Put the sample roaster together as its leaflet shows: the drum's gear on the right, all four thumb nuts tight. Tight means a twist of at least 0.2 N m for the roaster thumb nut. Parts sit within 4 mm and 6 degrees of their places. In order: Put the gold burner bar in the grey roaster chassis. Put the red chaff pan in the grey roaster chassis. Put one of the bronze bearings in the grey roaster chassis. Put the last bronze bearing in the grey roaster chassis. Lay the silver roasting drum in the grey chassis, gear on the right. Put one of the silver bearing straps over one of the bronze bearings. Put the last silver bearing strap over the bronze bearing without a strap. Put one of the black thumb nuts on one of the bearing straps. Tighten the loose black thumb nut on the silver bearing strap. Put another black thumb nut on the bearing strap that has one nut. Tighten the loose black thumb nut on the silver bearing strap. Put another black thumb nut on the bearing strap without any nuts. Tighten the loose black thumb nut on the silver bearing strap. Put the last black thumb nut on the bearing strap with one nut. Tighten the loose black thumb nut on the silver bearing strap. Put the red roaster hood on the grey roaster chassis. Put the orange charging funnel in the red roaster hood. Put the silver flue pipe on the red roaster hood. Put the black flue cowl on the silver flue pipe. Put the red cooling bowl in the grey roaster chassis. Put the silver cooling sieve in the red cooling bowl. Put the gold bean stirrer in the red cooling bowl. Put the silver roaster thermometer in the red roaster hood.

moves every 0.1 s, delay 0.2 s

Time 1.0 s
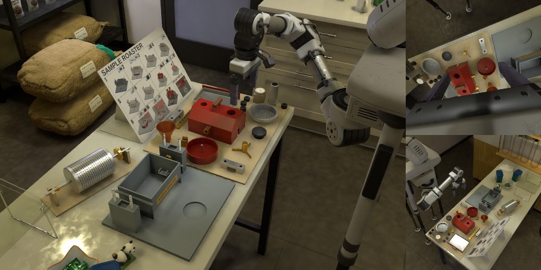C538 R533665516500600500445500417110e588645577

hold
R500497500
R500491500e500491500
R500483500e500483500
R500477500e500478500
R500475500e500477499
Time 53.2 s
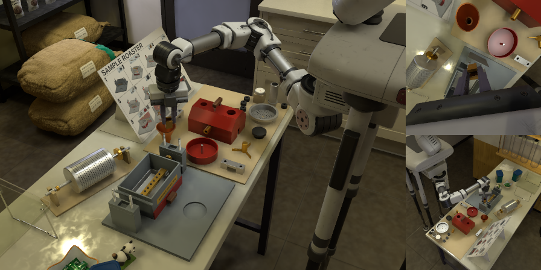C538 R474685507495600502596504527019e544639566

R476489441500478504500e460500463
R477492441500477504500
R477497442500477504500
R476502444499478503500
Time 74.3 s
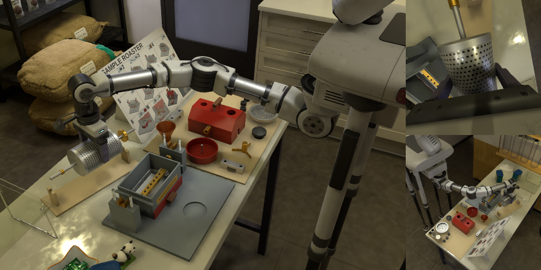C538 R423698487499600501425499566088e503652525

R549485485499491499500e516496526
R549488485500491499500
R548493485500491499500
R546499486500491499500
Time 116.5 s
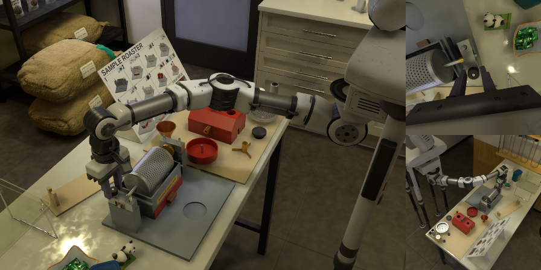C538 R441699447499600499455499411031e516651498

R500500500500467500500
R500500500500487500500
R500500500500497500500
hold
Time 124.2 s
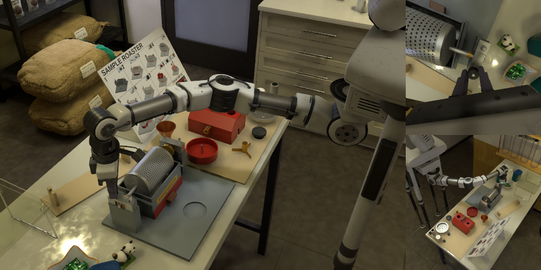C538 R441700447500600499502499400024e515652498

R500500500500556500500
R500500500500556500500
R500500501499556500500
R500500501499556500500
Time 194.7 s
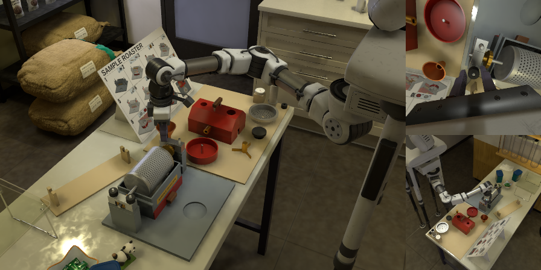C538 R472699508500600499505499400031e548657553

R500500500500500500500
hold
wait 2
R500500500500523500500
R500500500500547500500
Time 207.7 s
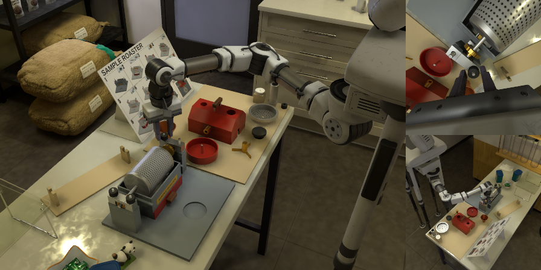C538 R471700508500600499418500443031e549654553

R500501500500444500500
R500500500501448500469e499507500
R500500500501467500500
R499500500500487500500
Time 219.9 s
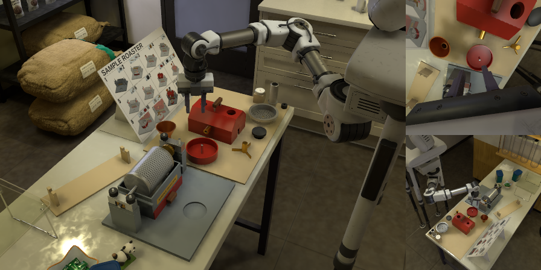C538 R499688529499600500600501509038e579638564

R548505539500481500500e556518509
R548504539500481500500e555520505
R548504538500482499500e557504497
R548503536500482499500e556499492
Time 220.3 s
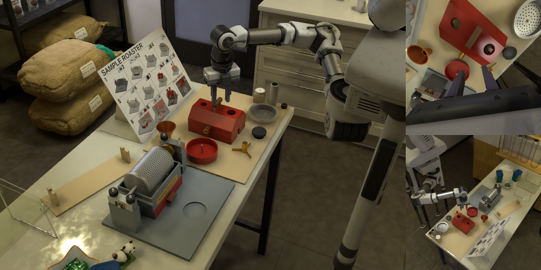C538 R520690545499600500593501537038e604644569

R548503537500481499500e553508491
R548504539500481500500e551504486
R547505540500481500500e549499482
R547504539501481499500
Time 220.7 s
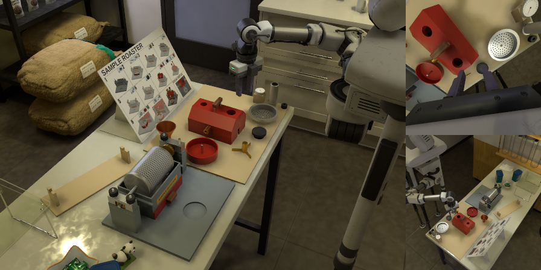C538 R542691561500600499579501561038e628648567

R547504537501481499500e539505482
R547505536500482500500e537498479
R547507535500482500500e533503480
R545512535501482500500e528512483
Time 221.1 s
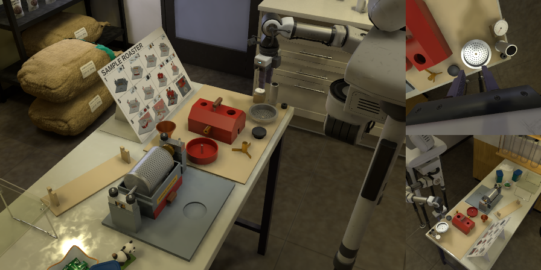C538 R563693578500600500558500581038e648649559

R539526531501484500500e521521488
R531539525500488499500
R519546515500493499500
R508544507500496500500
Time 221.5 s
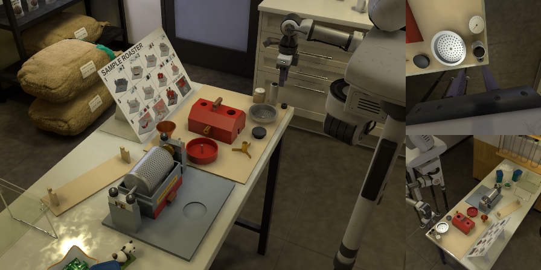C538 R581702592500600500537500593038e660654551

R502533501
R500520499501500500500
R500509499
hold
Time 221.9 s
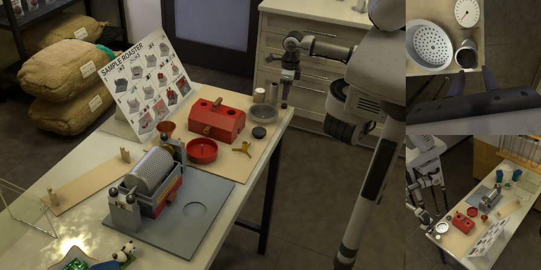C538 R585718595500600499532501595038e663664550

hold
hold
R500504500
R501510501
R501517501
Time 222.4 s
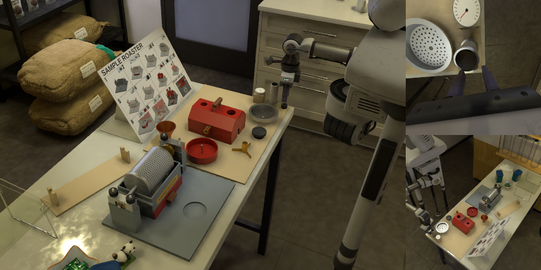C538 R585720594500600500532500595038e663665549

R501521501
R500518500
R501512500
R501506500
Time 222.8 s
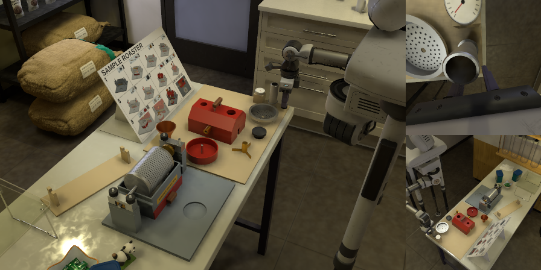C538 R585727595500600500532500595038e664668549

R500502500
hold
R500500500500500500462
hold
hold
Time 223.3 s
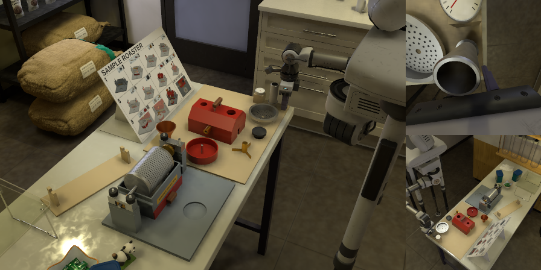C538 R586730595500600500532500595038e664669549

hold
hold
hold
hold
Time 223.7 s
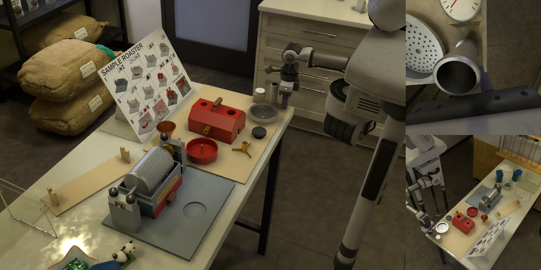C538 R586730595500600500532500595024e664669549

hold
R500494500
R500485500
R499470500
R499457500
R496446497500497500500e496476502
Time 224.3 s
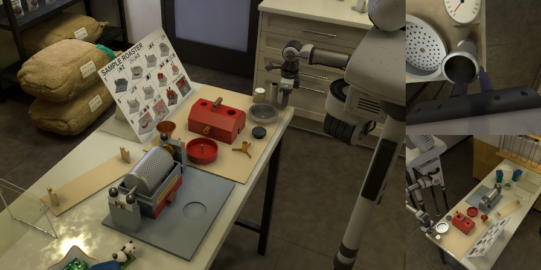C538 R586725595500600500532500595024e664668549

R492442493500493500500
R483450484499484500500
R474461475499475500500e486472506
R466476469500469500500e483472507
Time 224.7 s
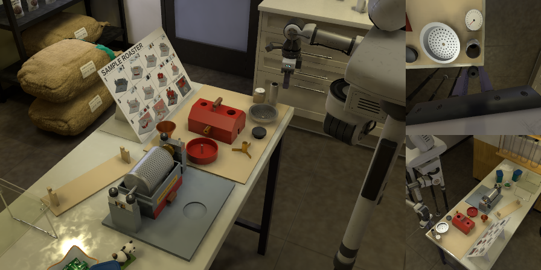C538 R583702593500600501525499597024e662657550

R462489465500465500500
R461495464499464500500
R461496464499464500500
R460496463499464501500
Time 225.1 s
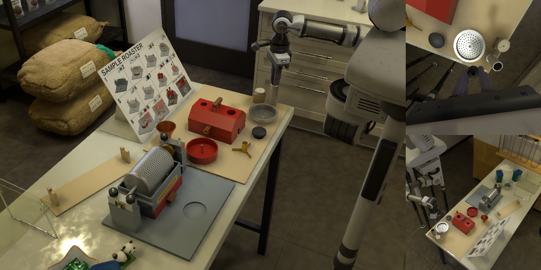C538 R568693579500600500476500597024e655647553

R460495462500464501500
R461496463500464500500
R462497464500464500500
R461496464499465500500
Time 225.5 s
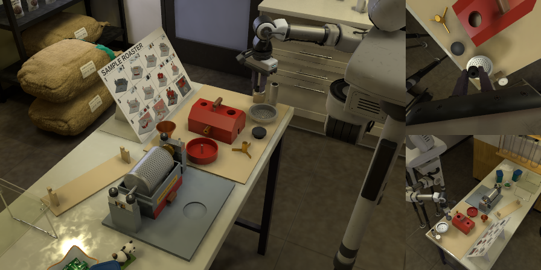C538 R550691563500600500429500570024e641648562

R461495463499465501500
R461494462500464501500e455484505
R462494462500464500500e453479501
R462494463500465500500
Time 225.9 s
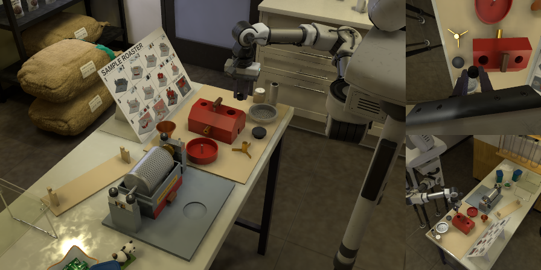C538 R533689547500600499403500523024e622648568

R460496464500464501500
R460496465500464501500
R460496464500464500500
R459496464500464500500
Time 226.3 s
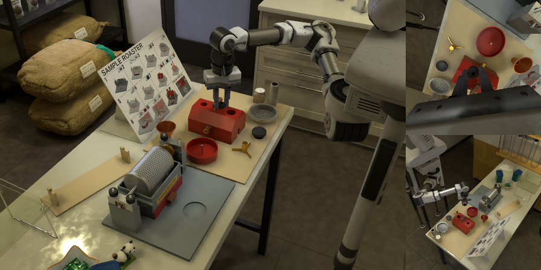C538 R516687531500600500405500468024e599643569

R459497463500465501500
R460498463500465501500
R461500463500465501500
R466506468500469501500
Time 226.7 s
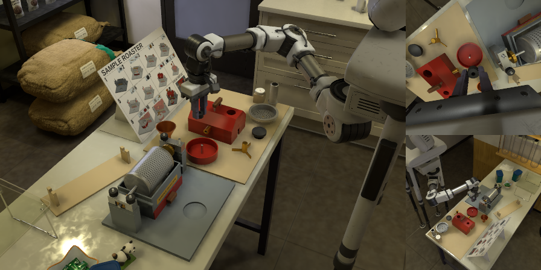C538 R497685515500600500435500424024e575644564

R474513475500475500500
R485517485500486500500
R494516494500495501500
R499513499
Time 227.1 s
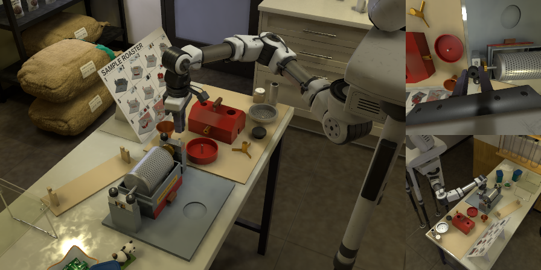C538 R484689502501600500473500404024e556647556

R501509501
R501505501500500500500
hold
hold
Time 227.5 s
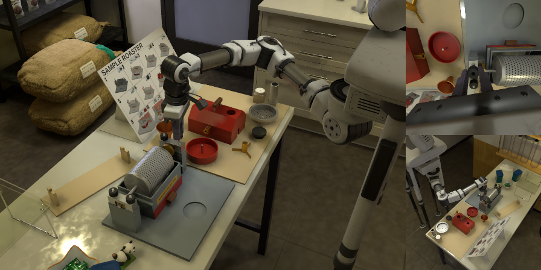C538 R483694502500600500474500403024e554650556

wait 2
R500501499
R500502499
R500503500500498499500
R500503500500489499500
R500503500500479500500
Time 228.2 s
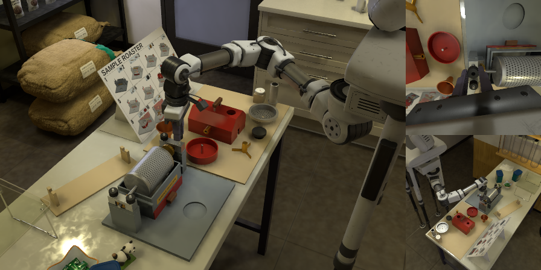C538 R483694501500600500475500403024e554650556

R500502500500473500500
R501502500500471500500
R501503500500470500500
R500503500500472500500
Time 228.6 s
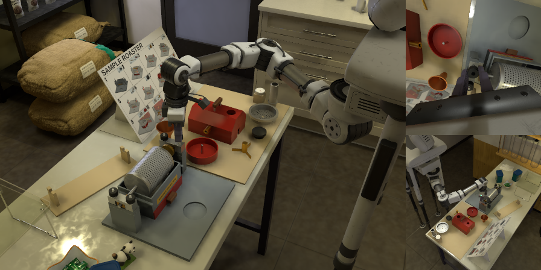C538 R484695501500600500502500400024e554652556

R500502500500483500500
R500500500500494500500
hold
R500500500
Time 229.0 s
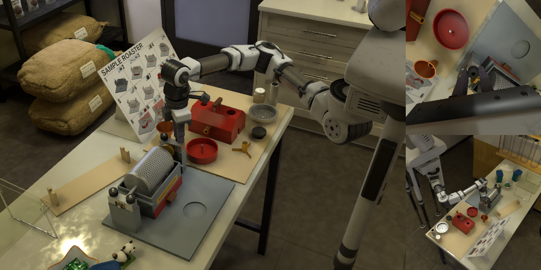C538 R484696501500600500538500408024e553654556

hold
R500503500
R501505500
R501506500499500501500
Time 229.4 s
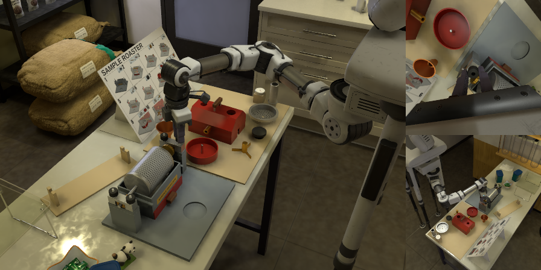C538 R484697501500600500539500408024e553654556

R500505500499504501500
R500503500500524500500
R501502500500546500500
R501502500500556499500
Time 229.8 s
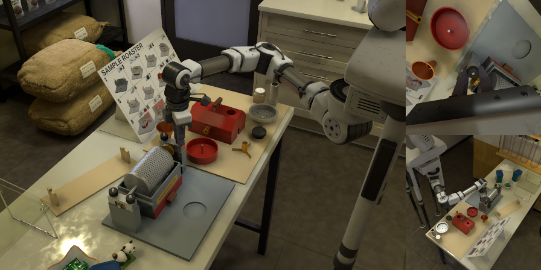C538 R484699501499600499533500405024e554656557

R501502500499558499500
R501502500499558499500
R501502500500558499500
R501502499500558499500
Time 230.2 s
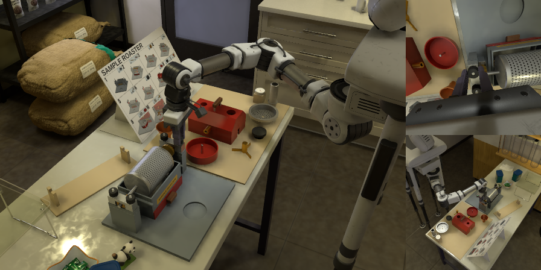C538 R484699502499600500452499412024e555652557

R501502499499558500500
R501502500499558500500
R500502500499558499500
R500502500499558499500
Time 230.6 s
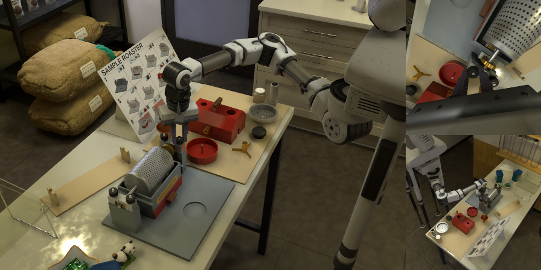C538 R484699502499600500402499480024e556647556

R500502500500558499500
R500502500500558499500
R500502500500558499500
R500502500499558499500
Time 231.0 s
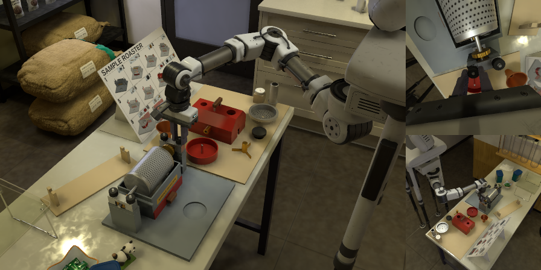C538 R484699502499600500421500562024e557642555

R500502500499559500500e501498500
R500502500500559500500e499504501
R500502500500558499500
R500502500499558499500e499502500
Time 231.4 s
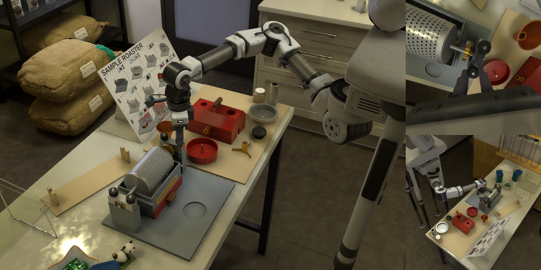C538 R484699502499600500498500600024e558637554

R500502500499558500500e500503501
R500502500500558500500e500502501
R500502501500558499500e499504501
R500502501499558499500
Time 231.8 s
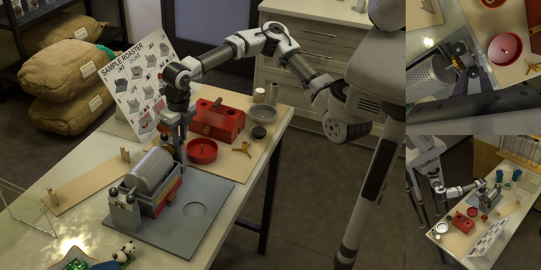C538 R484699501499600500575501566024e558637554

R500502501500558500500e501499500
R500502501500558499500e500502501
R500502501500554499514
R500502501500534500507
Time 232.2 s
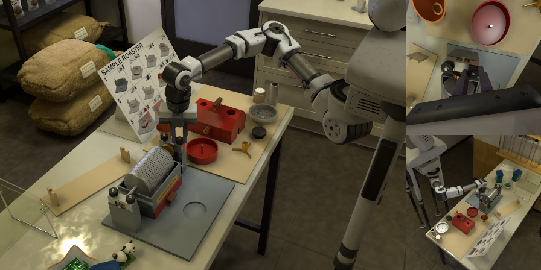C538 R484699501499600499599501485024e558637554

hold
R501502501500502499500
hold
hold
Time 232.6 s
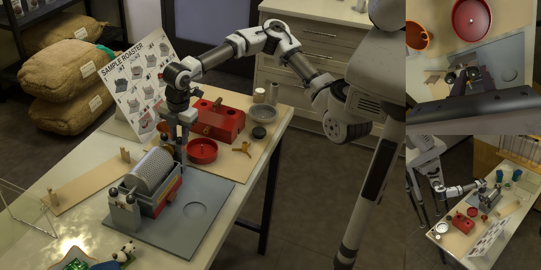C538 R484699502499600499585500447031e558635554

R500500499500496500500
R500500500500476500500
R500500500500456500500e497515504
R499500500500447501500
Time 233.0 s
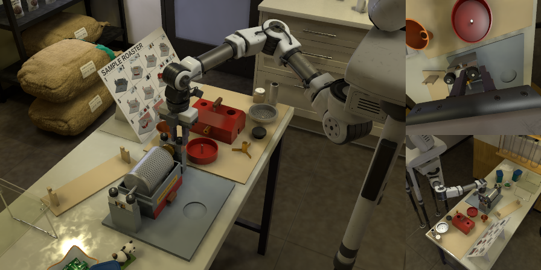C538 R484699501500600499588500453031e558635554

R499500500500444501500
R500500500501444501500
R500500500501445500500
R500500500500444500500
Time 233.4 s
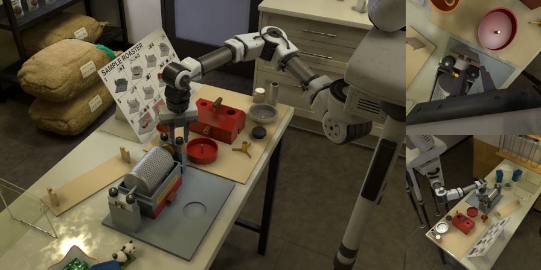C538 R484699502500600499595501531031e557642555

R500500500500444500500
R501500501500445501500
R500500500500445501500e498513502
R500500500500444500500
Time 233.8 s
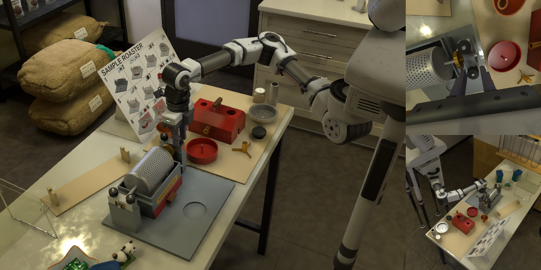C538 R484699502500600499540500591031e556646556

R500500500500444500500
R500500500500444501500
R500500500500445501500
R500500500501445500500
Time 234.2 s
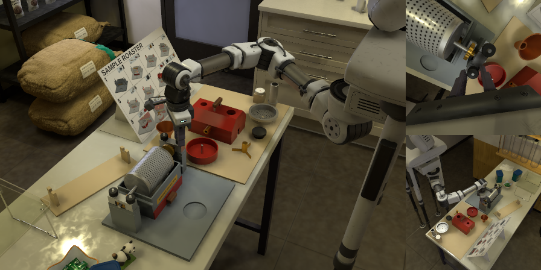C538 R484699502500600499459501591031e555651557

R500500500501444500500
R500500500500444500500
R500500500500444500500e500499500
R500500500500445500500e501495500
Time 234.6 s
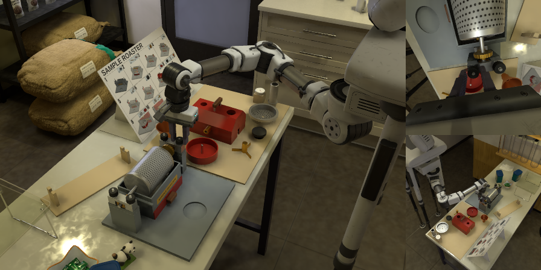C538 R484699502500600500404500530031e554655557

R500499500500445500500
R500500500500444501500
R500500500500444501500
R500500500500445500500e501495500
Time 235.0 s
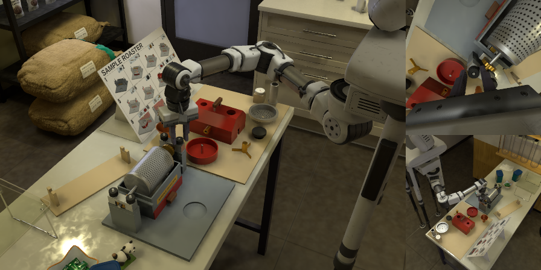C538 R484699502500600499414500449031e554655557

R500500500500445500500e501490499
R500500500501444500500
R500500500500448500469
R500500500500467500500
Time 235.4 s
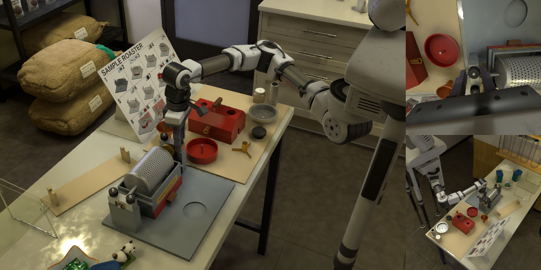C538 R484699502500600499481499402031e555654557

R500500500500487500500
hold
hold
R500500501500500500500
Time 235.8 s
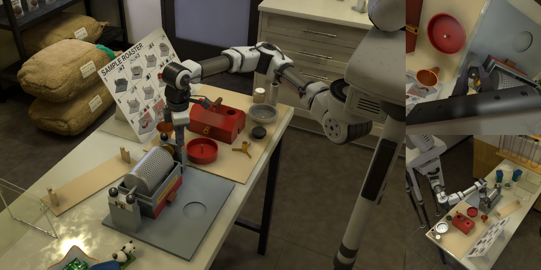C538 R484699501500600499522499402024e554656557

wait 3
R500500501500523500500
R500500501500547500500
R500500501500556500500
R500500501500557500500
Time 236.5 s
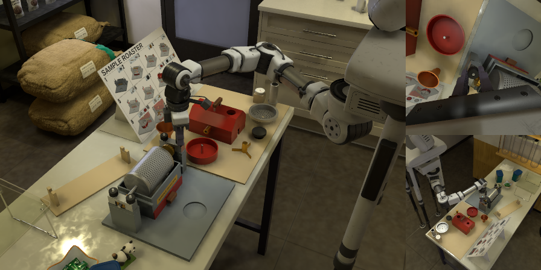C538 R484699501500600499509499400024e554655557

R500500501500557499500
R500500501500557499500
R500500501500557500500
R500500502500556500500
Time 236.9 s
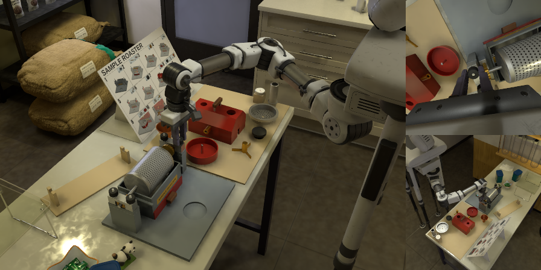C538 R484699501500600499432499427024e555651557

R500500502500556499500
R500500502500557499500
R501500502500557499500
R501500502500557499500
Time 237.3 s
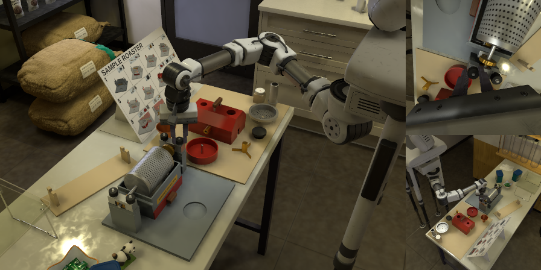C538 R484699501500600499400500501024e556646556

R501500502500557499500
R501500501500557499500
R501500501500557499500
R501499501500557499500e501498500
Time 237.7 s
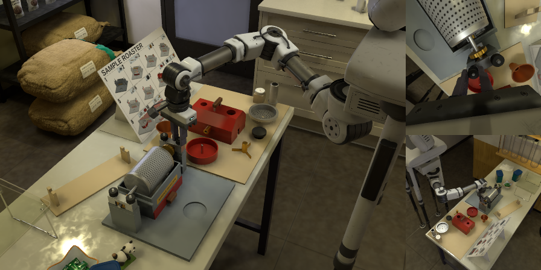C538 R484699501499600499435500576024e557640555

R501499501499557499500e500505502
R501499501499557499500
R501499501500556499500e500500500
R501500501500556500500e500503501
